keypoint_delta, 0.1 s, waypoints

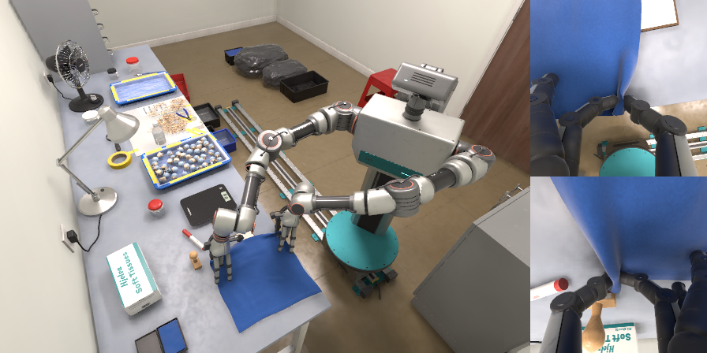R -198 1067 566, -25 96 -16, 50 -1 -87, 2, tips 0 -13 143, 23 89 140, 0 7 142, -23 78 145. L 52 1067 696, -39 91 -13, -29 1 96, 2, tips 0 12 142, 23 -79 145, 0 -7 142, -23 -93 137. Base. Camera 1084, 0 72 69, 100 0 0

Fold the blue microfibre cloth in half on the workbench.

R498506499502499498498500506t500520490i500493504m500476486r500499500 L498506498501499497499500506t500480491i500500500m500524486r500507504 B500500500
